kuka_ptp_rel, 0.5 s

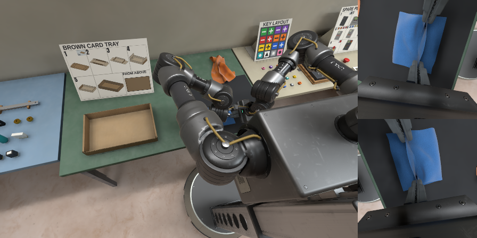R joints 83 2 -120 127 -69 -46 121, 366 -36 816, 33 22 -92, 94 -1 33, 2. L joints 80 12 -117 132 -70 -49 113, 367 77 816, 32 -23 -92, -94 1 -33, 4. Torso joints 739. Base. Camera -11 393 1606, 46 -15 -88, -22 -97 4

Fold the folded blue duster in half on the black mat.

R: PTP_REL {A1 -0.44, A2 -2.69, A3 -1.53, A4 1.69, A5 -2.48, A6 -1.55, A7 5.84}
R: GRIP(1.0)
L: PTP_REL {A1 2.36, A2 -4.62, A3 -5.39, A4 2.27, A5 0.87, A6 -2.00, A7 7.45}
L: GRIP(2.2)
SET_torso({t1 -3.8})
